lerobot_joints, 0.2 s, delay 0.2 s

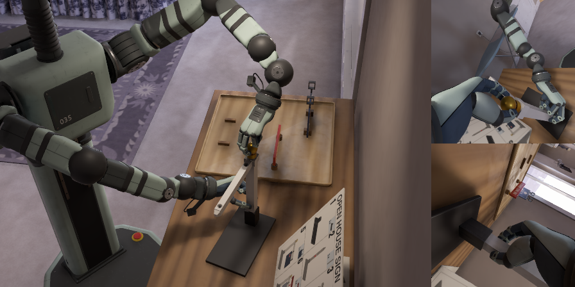R joints 81 -21 40 62 -19 24 -142, 503 278 835, 84 34 -42, -37 93 0, 19, tips 13 23 104, 20 54 106, 5 54 106, -9 36 47. L joints 138 46 29 86 28 -56 -112, 509 278 1044, 0 -1 -100, -15 99 -1, 25, tips 14 -20 104, 20 -57 105, 5 -58 105, -8 -34 49. Torso joints 738. Base. Camera 1237 -424 1918, -59 48 -65, 66 75 -5
{"right_j1.pos": 80.7, "right_j2.pos": -20.6, "right_j3.pos": 40.0, "right_j4.pos": 62.1, "right_j5.pos": -18.9, "right_j6.pos": 23.5, "right_j7.pos": -141.7, "right_grip.pos": 24, "right_thumb_x.pos": 12.8, "right_thumb_y.pos": 22.8, "right_thumb_z.pos": 104.4, "right_index_x.pos": 19.6, "right_index_y.pos": 54.5, "right_index_z.pos": 105.6, "right_middle_x.pos": 5.0, "right_middle_y.pos": 54.5, "right_middle_z.pos": 105.9, "right_ring_x.pos": -8.6, "right_ring_y.pos": 36.3, "right_ring_z.pos": 47.1, "left_j1.pos": 138.3, "left_j2.pos": 45.8, "left_j3.pos": 29.3, "left_j4.pos": 86.3, "left_j5.pos": 28.2, "left_j6.pos": -56.2, "left_j7.pos": -111.7, "left_grip.pos": 31, "left_thumb_x.pos": 13.6, "left_thumb_y.pos": -20.0, "left_thumb_z.pos": 104.2, "left_index_x.pos": 20.1, "left_index_y.pos": -57.3, "left_index_z.pos": 104.6, "left_middle_x.pos": 5.3, "left_middle_y.pos": -58.0, "left_middle_z.pos": 105.3, "left_ring_x.pos": -8.1, "left_ring_y.pos": -33.6, "left_ring_z.pos": 48.5, "t1.pos": 738.2, "forward.pos": 0.0, "left.pos": 0.0, "turn_left.pos": 0.0}

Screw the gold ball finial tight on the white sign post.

{"right_j1.pos": 80.7, "right_j2.pos": -20.7, "right_j3.pos": 40.1, "right_j4.pos": 62.2, "right_j5.pos": -18.8, "right_j6.pos": 23.6, "right_j7.pos": -141.7, "right_grip.pos": 5, "right_thumb_x.pos": 14.4, "right_thumb_y.pos": 38.0, "right_thumb_z.pos": 99.7, "right_index_x.pos": 19.1, "right_index_y.pos": 45.1, "right_index_z.pos": 102.7, "right_middle_x.pos": 4.7, "right_middle_y.pos": 46.5, "right_middle_z.pos": 103.2, "right_ring_x.pos": -8.6, "right_ring_y.pos": 36.4, "right_ring_z.pos": 47.1, "left_j1.pos": 130.3, "left_j2.pos": 27.7, "left_j3.pos": 16.9, "left_j4.pos": 68.5, "left_j5.pos": 13.4, "left_j6.pos": -86.8, "left_j7.pos": -139.1, "left_grip.pos": 14, "left_thumb_x.pos": 13.6, "left_thumb_y.pos": -21.5, "left_thumb_z.pos": 103.7, "left_index_x.pos": 20.1, "left_index_y.pos": -56.8, "left_index_z.pos": 104.5, "left_middle_x.pos": 5.3, "left_middle_y.pos": -57.5, "left_middle_z.pos": 104.8, "left_ring_x.pos": -8.1, "left_ring_y.pos": -34.6, "left_ring_z.pos": 47.6, "t1.pos": 738.1, "forward.pos": -0.1, "left.pos": -0.1, "turn_left.pos": 0.0}
